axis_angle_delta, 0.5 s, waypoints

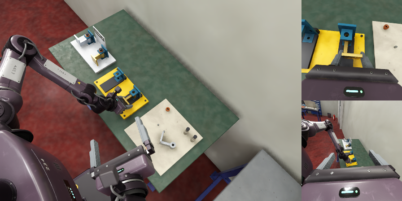R 319 -19 1462, 31 88 -36, 93 -20 30, 110. L 491 263 937, 66 4 -75, 6 -100 1, 54. Camera 289 -165 1929, 28 33 -90, 81 -59 4

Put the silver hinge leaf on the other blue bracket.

right position: 0.0 0.0 0.0
left position: -0.1 0.0 0.3; rotation: 0.24 -0.96 0.17 0.2; gripper: 6.8
